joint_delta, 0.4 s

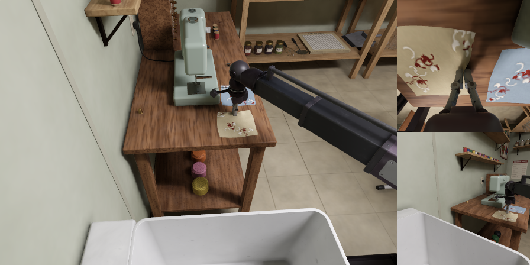R joints 53 188 165 1 -90 -54, 547 -665 772, 1 1 -100, 2 -100 -1, 2. Torso joints 467. Camera 725 120 1466, -2 -70 -71, -100 5 -2

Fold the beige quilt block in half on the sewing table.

R484487487435577519498
